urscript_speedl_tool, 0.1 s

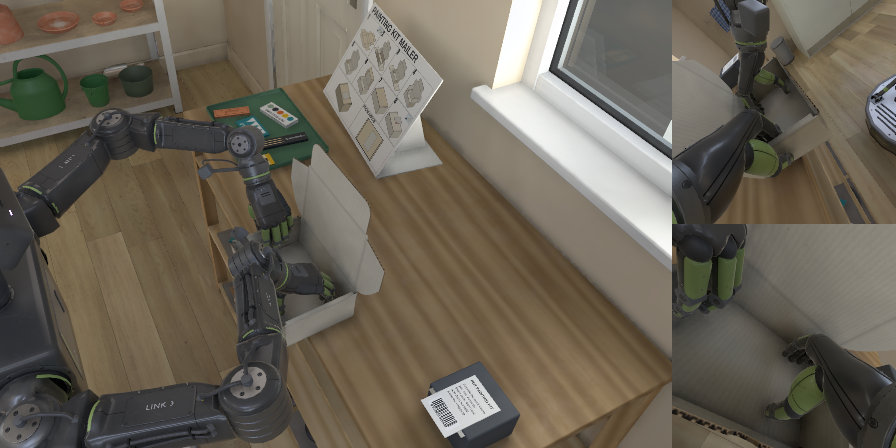R -49 1023 792, 1 100 2, 86 -1 50, 77, tips 13 -1 124, 21 92 126, 4 91 125, -12 94 122, -27 95 107. L -134 992 932, -1 100 0, -50 0 87, 3, tips 15 -39 124, 21 -57 126, 4 -58 126, -12 -58 121, -29 -57 110. Base. Camera 1843, 2 71 70, 100 -2 0

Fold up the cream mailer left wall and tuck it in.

speedl(in_tool([0.000, 0.000, 0.000, 0.00, 0.00, 0.00]), a=5) # right
rq_move(53) # right
set_thumb([0.000, 0.000, 0.000]) # right
set_index([0.000, 0.000, 0.000]) # right
set_middle([0.000, 0.000, 0.000]) # right
set_ring([0.000, 0.000, 0.000]) # right
set_little([0.000, 0.000, 0.000]) # right
speedl(in_tool([0.001, 0.000, -0.013, 0.00, 0.00, 0.00]), a=5) # left
rq_move(255) # left
set_thumb([0.000, 0.000, 0.000]) # left
set_index([0.000, 0.000, 0.000]) # left
set_middle([0.000, 0.000, 0.000]) # left
set_ring([0.000, 0.000, 0.000]) # left
set_little([0.000, 0.000, 0.000]) # left
set_base([0.000, 0.000, 0.00])
